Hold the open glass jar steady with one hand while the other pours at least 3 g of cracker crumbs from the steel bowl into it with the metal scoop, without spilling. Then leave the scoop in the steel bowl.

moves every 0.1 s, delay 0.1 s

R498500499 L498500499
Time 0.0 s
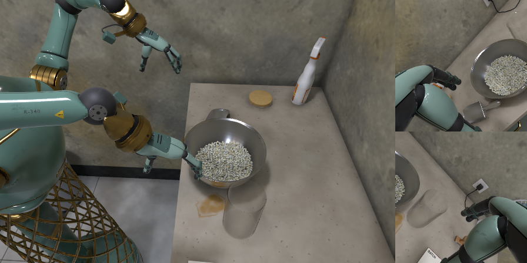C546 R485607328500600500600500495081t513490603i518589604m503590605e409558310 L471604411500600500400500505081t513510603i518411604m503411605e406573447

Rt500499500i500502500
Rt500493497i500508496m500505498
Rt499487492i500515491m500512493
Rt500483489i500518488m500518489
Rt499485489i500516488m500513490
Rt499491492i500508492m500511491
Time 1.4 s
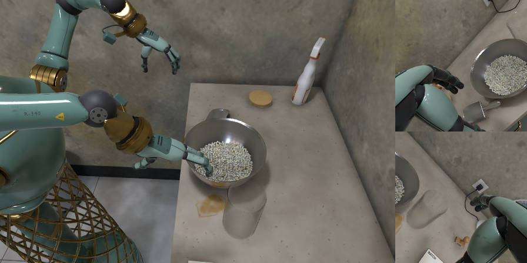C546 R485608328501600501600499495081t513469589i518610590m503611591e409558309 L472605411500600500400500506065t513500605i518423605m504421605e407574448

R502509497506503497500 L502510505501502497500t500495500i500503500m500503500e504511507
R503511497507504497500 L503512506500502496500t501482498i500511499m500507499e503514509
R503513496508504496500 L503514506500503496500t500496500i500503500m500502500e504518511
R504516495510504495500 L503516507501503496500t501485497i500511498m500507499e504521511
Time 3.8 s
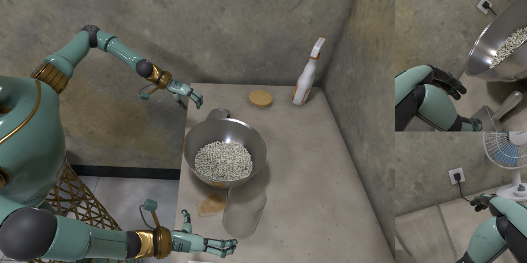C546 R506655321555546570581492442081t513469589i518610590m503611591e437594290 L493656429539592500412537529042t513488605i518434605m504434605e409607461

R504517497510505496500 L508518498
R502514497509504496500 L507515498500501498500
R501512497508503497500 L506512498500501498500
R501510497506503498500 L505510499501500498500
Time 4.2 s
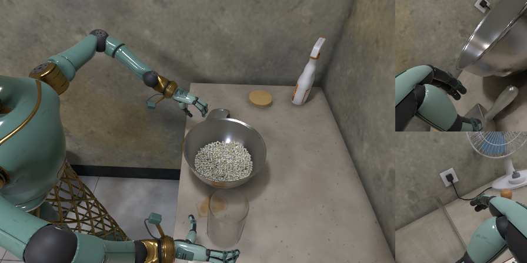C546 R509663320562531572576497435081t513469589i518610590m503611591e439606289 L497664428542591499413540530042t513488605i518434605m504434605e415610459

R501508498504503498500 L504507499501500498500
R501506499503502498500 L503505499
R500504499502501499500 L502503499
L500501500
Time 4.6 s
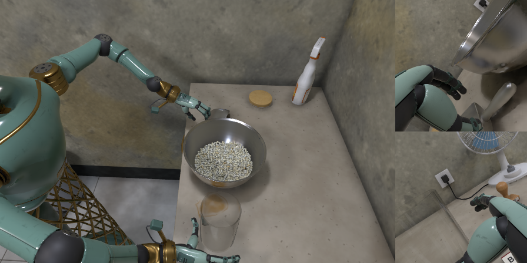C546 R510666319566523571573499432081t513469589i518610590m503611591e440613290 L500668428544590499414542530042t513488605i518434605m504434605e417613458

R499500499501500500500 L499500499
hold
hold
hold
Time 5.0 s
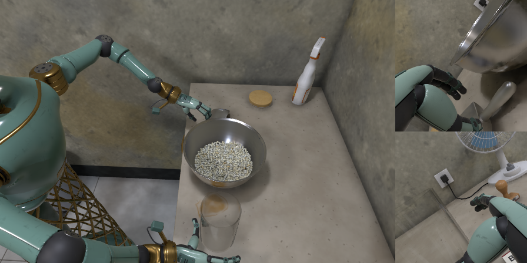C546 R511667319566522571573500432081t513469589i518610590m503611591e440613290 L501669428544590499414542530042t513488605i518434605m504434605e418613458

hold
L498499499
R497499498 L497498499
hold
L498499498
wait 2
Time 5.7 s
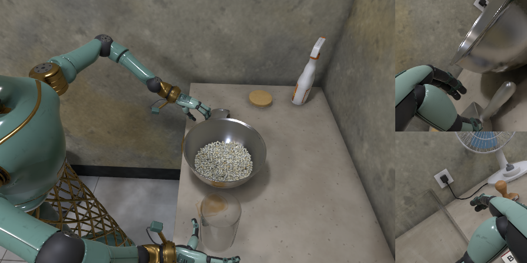C546 R510667319566522571573500432081t513469589i518610590m503611591e440613290 L500669428544590499414542530042t513488605i518434605m504434605e417613458

Lt500496500i500504500m500504500
R498500500 L499499499500501500500t500493499i500503500m500501500
R498501501 L500500499t501482496i500511498m500505499
R497502502 L501502498499501501500t500495499i500503500m500501500
R497502503 L501503498499502502500t501488497i500509498m500505499
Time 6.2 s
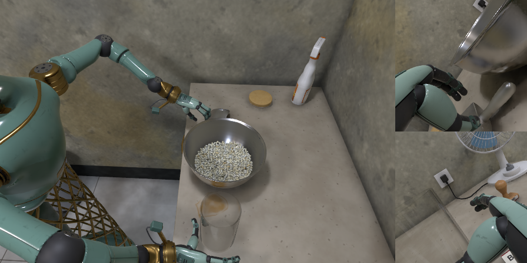C546 R510667319566522571573500432081t513469589i518610590m503611591e440613290 L500669428544590499415542531032t513481604i518438605m504436605e418613458

R497502503500499500500 L501504498500502502500t500508502i500496501m500501501
R497502503 L502504498500502502500i500497501
R497502503500499500500 L502503498499502502500m500499501
R497502503 L502503498499502501500
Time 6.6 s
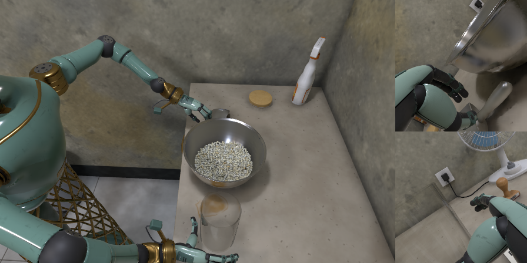C546 R510668321566522572574500433081t513469589i518610590m503611591e440614291 L502671427541591496414539533027t513479604i518440605m504439605e420613457

R497502502 L501504498500502501500
R498502502500499500500 L501504498500501502500
R499502502 L501504498499501501500
R498503502 L501504497499501501500
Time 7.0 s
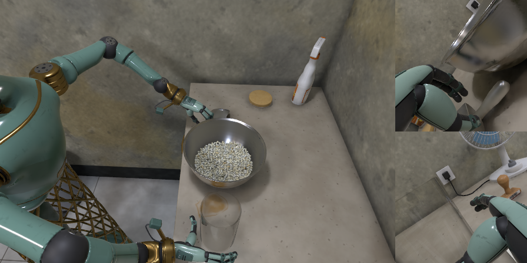C546 R509669322565523573575500433081t513469589i518610590m503611591e441615292 L503673427538592495414538535033t513483605i518438606m504438605e422613455

R498503503500499500500 L501504498500501501500
R498502503 L501503498500501501500
R498501502 L500504497500501501500
R499501502500499499500 L501504497
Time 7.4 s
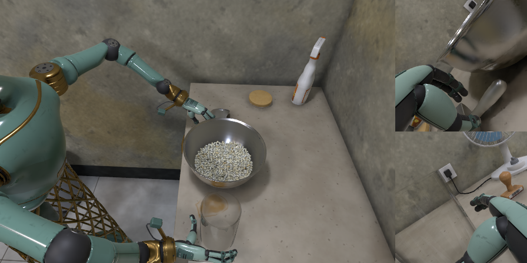C546 R509671324564523573575500434081t513469589i518610590m503611591e441616293 L504675426536593493414536536033t513483605i518438606m504438605e424615454

R499502502 L501504498500501500500
R499502502 L500505498
R499501502 L500504498
R500501502500499500500 L501504498500500501500
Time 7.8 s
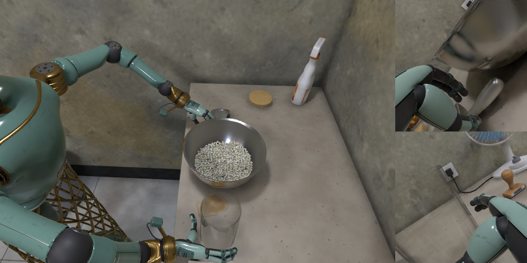C546 R509672325564522574576500435081t513469589i518610590m503611591e441618294 L505677426536593492414536537033t513483605i518438606m504438605e425617453

R500501502 L501504498
R500501502 L500504498
R500501502 L500505498
R500501502500499500500 L500505498
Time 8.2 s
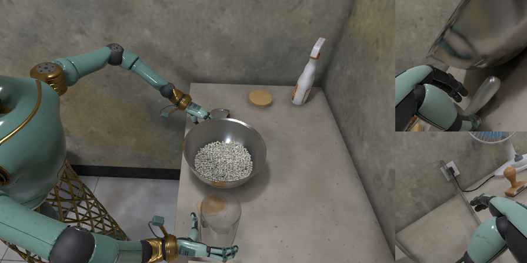C546 R510672327563522575577500436081t513469589i518610590m503611591e441618295 L506679425535593492414535537033t513483605i518438606m504438605e426618452

R500501502 L499505499
R500501502 L499505499
R500500501 L499504498
R500500501500499500500 L500504498
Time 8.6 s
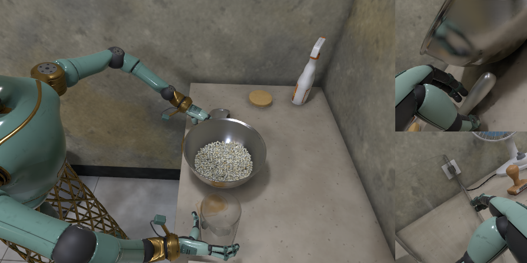C546 R511673328562522575577500436081t513469589i518610590m503611591e442619296 L507682425535593492414535537033t513483605i518438606m504438605e427621451

R499501501 L500503498500500499500
R499501501 L499503498
hold
L499500499
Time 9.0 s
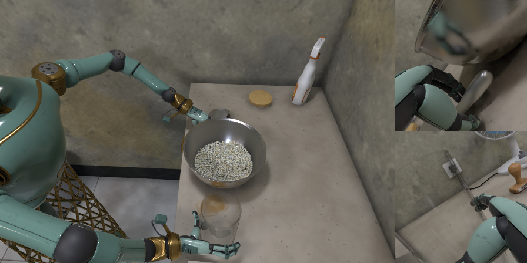C546 R511673329561523576578500437081t513469589i518610590m503611591e442620296 L507684425535593492414536537033t513483605i518438606m504438605e427623451

hold
hold
R499500500t500502502i500496503m500497503
R499500501t500504504i500495504m500495504
Ri500495504m500495504
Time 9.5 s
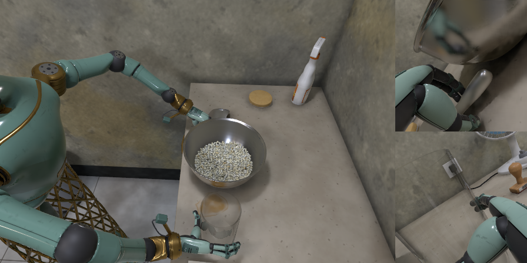C546 R512674329561523576578500437081t513470590i518609591m503610592e442620297 L508684425536593492414536537033t513483605i518438606m504438605e427623450

Rt499500500i500495504m500495504
Rt500498498i500495504m500495504
Ri500495504m500495504
Ri500495503m500495503
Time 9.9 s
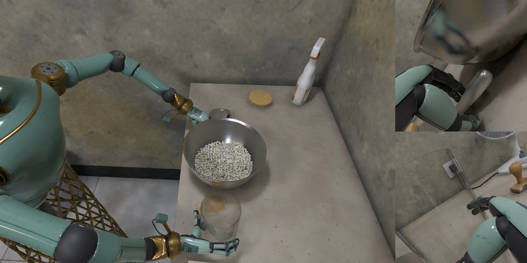C546 R512674329561523576578500437081t513471591i518603596m503603597e442620297 L508684425536593492414536537033t513483605i518438606m504438605e427623450

Rt500499499i500494504m500494504
Ri500498501m500495503
Ri500501499m500495503
Rm500495503
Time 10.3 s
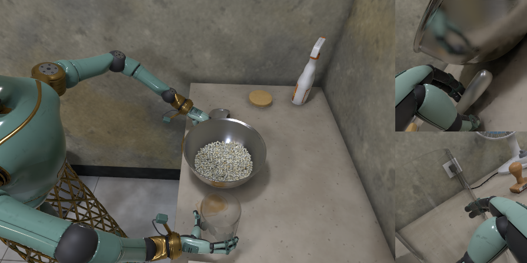C546 R512674329561523576578500437081t513469590i518598599m503597601e442620297 L508684425536593492414536537033t513483605i518438606m504438605e427623450

Ri500501499m500495503
R498499500i500501499m500499500
Rt500505504i500497502m500498500
Rt500510506i500493503m500496500
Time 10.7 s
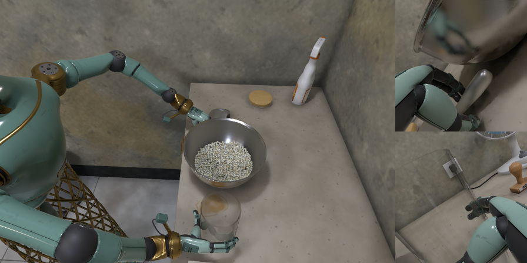C546 R512674329562523576578500437081t513469590i518600597m503595603e442620297 L508684425536593492414536537033t513483605i518438606m504438605e427623450

Rt500513508i500490504m500493501
Ri500491503m500492501
Rt500509505i500491504m500490502
Rt499508504i500490504m500488503 L499500499t500494500i500506500m500505500
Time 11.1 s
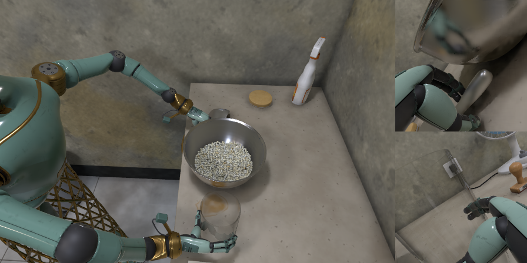C546 R512673329562523576578500437081t514479597i518594600m503593603e442620297 L508684425536593492414536537033t513483605i518438606m504438605e427623450

Rt499507503i500490504m500488503
Rt499508504i500490504m500488503 L499499498i500506500m500505500
Ri499490504m500488502 Lt500495500i500506500m500505500
Lt500496500i500506500m500505500
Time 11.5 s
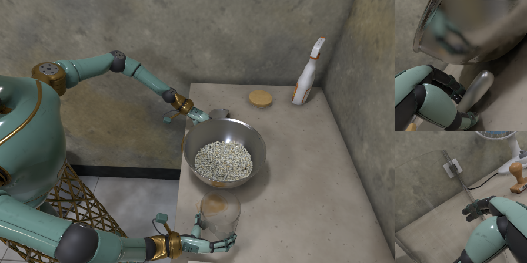C546 R512673329562522575578499437081t513483599i518591602m504590605e442620297 L508684425536593492414536537022t513478605i518444606m504443605e427623450

Ri499489503m500488501 Lt500496500i500506500m500505500
Lt499495500i500507500m500505500
Lt499500500i500502500m500505500
Rt499504501 Li500501499m500505500
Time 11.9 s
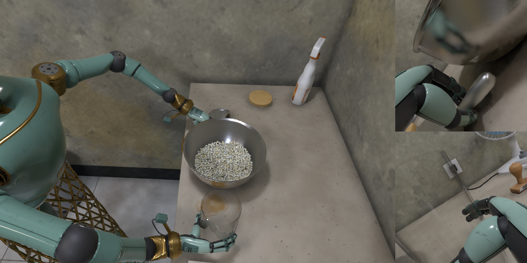C546 R512673329562522575578499437081t513483600i518591602m504590605e442620297 L508684425536593492414536537013t513475605i518449606m504449606e427623450

Lt501491498i499508498m500502499
Lt503476491i499516494m500505497
Lt505465483i498523489m500509494
Lt505466481i498523487m500511494
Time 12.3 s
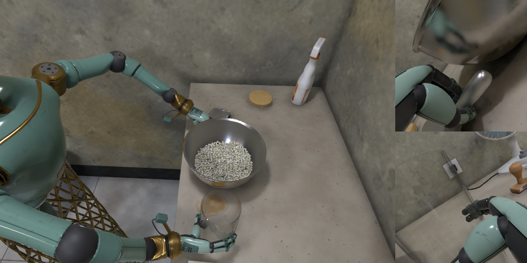C546 R512673329562522575578499437081t513483600i518591602m504589605e442620297 L508684425536593492414536537000t513466603i517457604m504453604e427623450

Lt504476486
R498499499t499505501i499489503m500487501 L498498500t505481489i498520489m501505498
R497499499 L499496500t505481490
R497499499501500500500 L498494501t505480489m501505498
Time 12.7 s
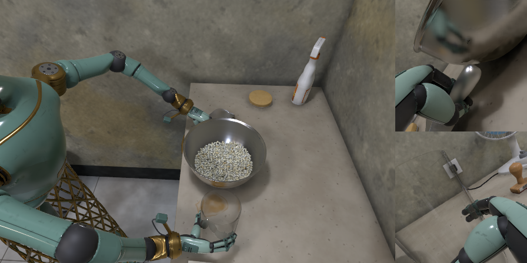C546 R512673329562522575578499437081t513483600i518591602m504589606e442620297 L508684425535593492414536537000t512460600i518458604m504458602e427623450

L497493501i498521488
L497490502t506478488m500506498
R497499499 L498488503i498522487m500506497
R497499498501500500500 L498488502
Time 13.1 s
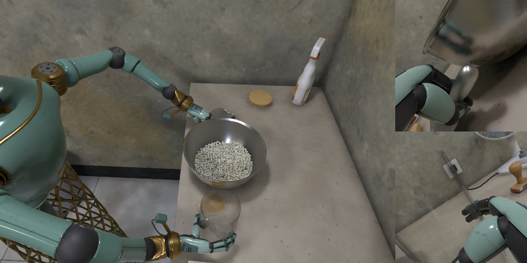C546 R511673329562522576577499437081t513483599i518590603m504589606e442620297 L508680426536593492414536537000t512461601i518458604m504458602e427620451

R497499498 L497488502t506477487m500506497
L497487502i497522487
R497500499501500500500 L497488502m500507496
L497490502
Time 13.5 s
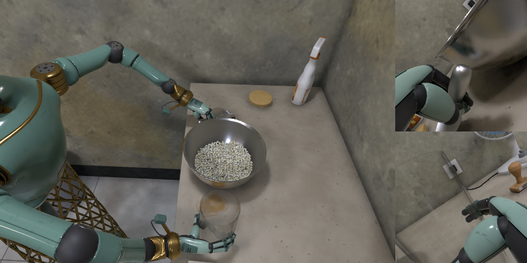C546 R511673329562520576578500437081t513483599i518590603m503589606e442621296 L508675428536593492414536537000t512460601i518459604m504459603e426616452

R498499498500500500500 L498493501i497520488m501507496
L498495500t507478487i498518490
Ri499489503m500487501 L498497499
Li498518489
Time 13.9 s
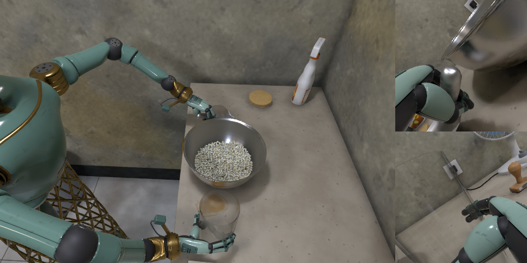C546 R511673329562520576578499437081t513483599i518590603m503588606e441621296 L507673428536593492414536537000t512459601i518463603m505458603e426613453

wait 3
Lt507477486
R498500498
hold
hold
Li498519488
hold
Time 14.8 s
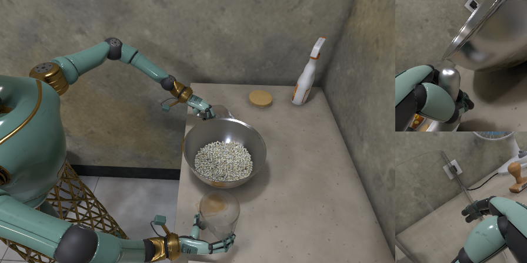C546 R511673329562520576578499437081t513483599i518590603m503588606e441621296 L507673428536593492414536537000t512459601i517463603m506458603e426613453

hold
L498497499
L497496499501501499500
L496495499502501498500
Ri499488503m500488501 L495493499502501497500
L494490500502502497500
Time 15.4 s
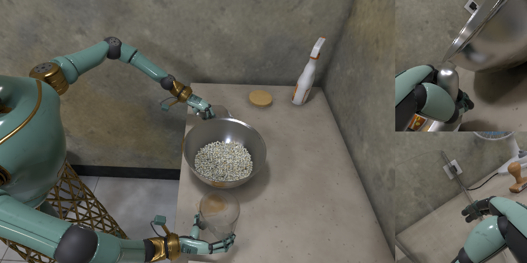C546 R511673329562520576578499437081t513483599i518590603m503588606e441621296 L507672429537593493415537538000t512459601i517463603m506458603e425612453

L493488500503503496500
L493488500504504495500
L493487499504504495500
L493486498503504495500
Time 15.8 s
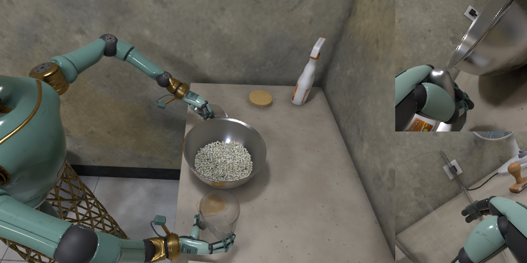C546 R511673329562520576578499437081t513483599i518589603m503588606e441621296 L505668429542591495419540544000t512459601i517463603m506458603e422611456

L493485497503504495500
L493486497503504495500t507477487
L493486497503505495500
L494487497503505495500
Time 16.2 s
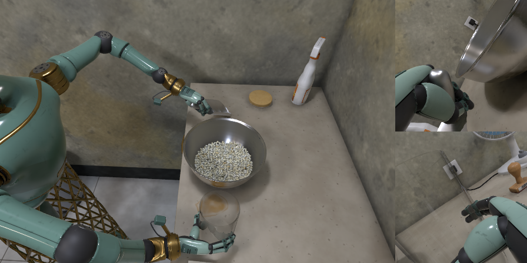C546 R511673329562520576578499437081t513483599i518589603m503588606e441621296 L503662429549587497425543550000t512459601i517463603m506458603e417610458

L495487495503505495500i498520487
L496487494502505495500t507477486m498508496
L495486494502506495500
L495487494502506495500
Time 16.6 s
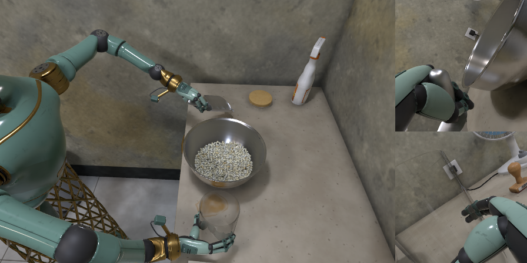C546 R511673329562520576578499437081t513483599i518589603m503588606e441621296 L502657427555584496433547558000t511459601i517463603m505458603e414610459

L496487492501506496500t509477486
L496488492501505496500i498520487m502507496
L497488493502505496500
L498490494501504497500
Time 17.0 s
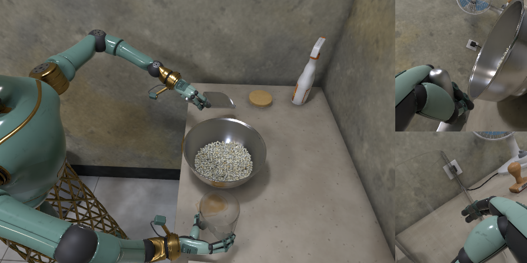C546 R511673329562520576578499437081t513483599i518589603m503588606e441621296 L501652424560580493441550564000t510459601i517464603m502460603e413610460

L498491494501503498500
L497494496501502498500
L497496497
L497497498500501499500
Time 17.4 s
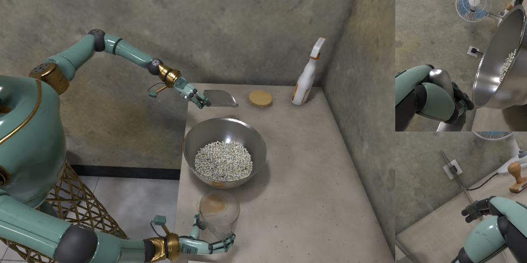C546 R511673329562520576578499437081t513483599i518589603m503588606e441621296 L501649423562578491447551568000t510459601i517464603m502460603e412610460

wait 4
Lt510477486
hold
hold
L498496497
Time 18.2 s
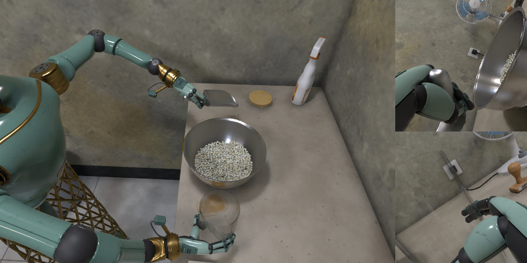C546 R511673329562520576578499437081t513483599i518589603m503588606e441621296 L501648423562577490447551568000t511459601i517464603m502460603e412610460

L498495495500500501500
L497494493
L497491491500501501500
L497489489500502502500
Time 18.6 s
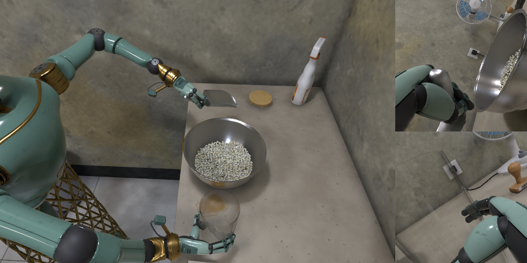C546 R511673329562520576578499437081t513483599i518589603m503588606e441621296 L500647421562578490447551568000t511459601i517464603m502460603e413608460

L497487487500502502500
L496484484500502503500t511477486
L495482482500502504500
L495482480499502504500i498520486
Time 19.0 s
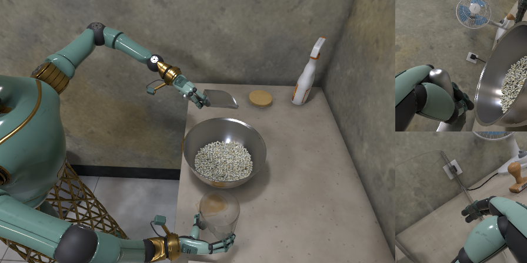C546 R511673329562520576578499437081t513483599i518589603m503588606e441621296 L500642416558580488447549569000t511459601i517464603m502460603e415602459

L495483478499503504500
L494485478499503505500
L493487479499503506500
L492489479499503507500
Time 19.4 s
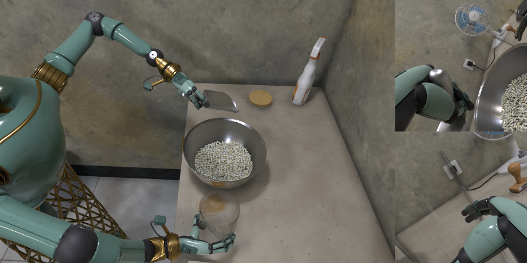C546 R511673329562520576578499437081t513483599i518589603m503588606e441621296 L499635407552584484446546571000t511459601i517465603m502460603e418592454

L492490478499504508500
L492492479499504508500t511476486
L492494480499504508500
L493497481499504509500
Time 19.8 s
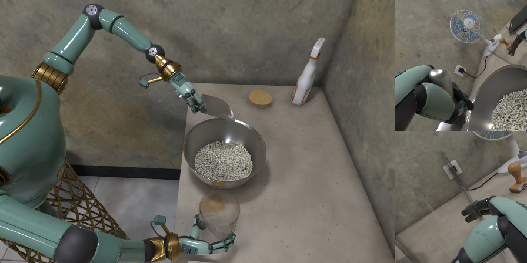C546 R511673329562520576578499437081t513483599i518589603m503588606e441621296 L496632398540589481445541573000t511459601i517465603m502460603e420584449

L494500481499504509500
L494502480498504509500m502507496e514494483
L494503480498504510500e514495482
L493504481499504510500i497520486e515500484
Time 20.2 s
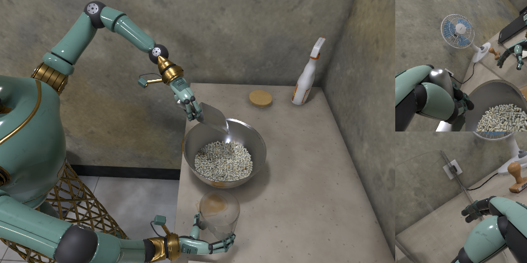C546 R511673329562520576578499437081t513483599i518589603m503588606e441621296 L493632390526594477444534575000t511458601i517464603m502460603e425580443

L493507482499504510500t512476485
L494509484499503510500
L495512485500503509500i497521486
L496514488500503508500
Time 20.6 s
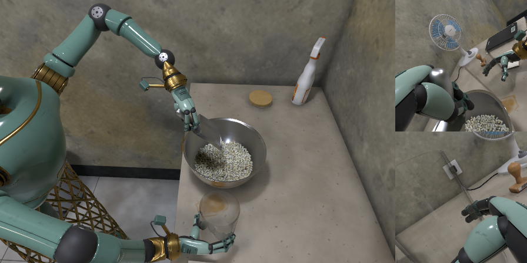C546 R511673329562520576578499437081t513483599i518589603m503588606e441621296 L491635382509596474443526578000t511458601i517465603m502460603e430580437

L495516491499502507500
L495516495499501504500m502507496
L496516498500500503500i497522485
L497514499
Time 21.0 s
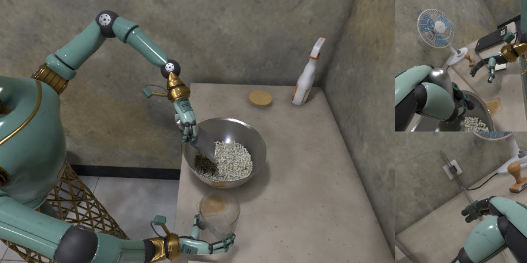C546 R511673329562520576578499437081t513482599i518589603m503588606e441621296 L489642378498596473443521580000t511458601i517464603m502460603e434583434

L498511500500500502500m502508496
L498508500t512476485
L498505498
hold
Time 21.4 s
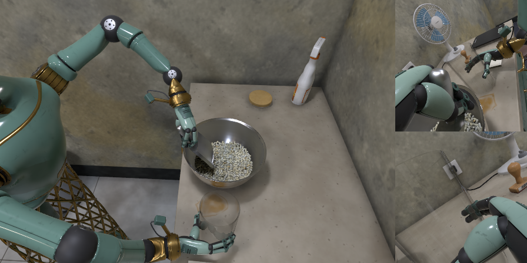C546 R511673329562520576578499437081t513482599i518589603m503588606e441621296 L489648378494596473442519579000t511458601i517464603m502460603e436586434

hold
Li497522484
hold
hold
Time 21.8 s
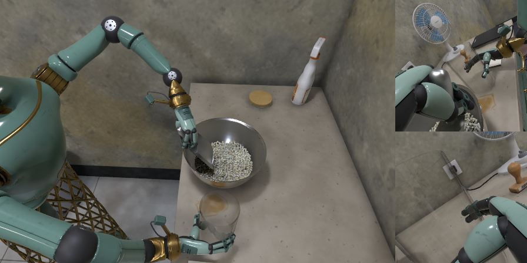C546 R511673329562520576578499437081t513483599i518589603m503588606e441621296 L489648378495596473442519579000t511458601i517464603m502461603e437587434

Li497521485
L498500500
hold
R498499499
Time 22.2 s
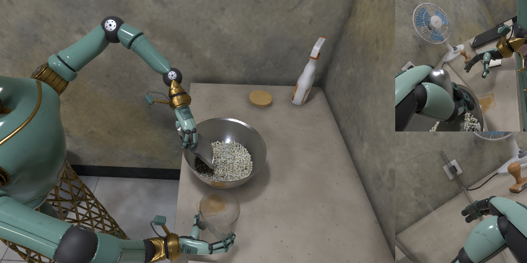C546 R511673329562520576578499437081t513483599i518589603m503588606e441621296 L489648378495596473442519579000t511458601i517465603m502461603e436587434

Lt513475484
hold
hold
L498500499
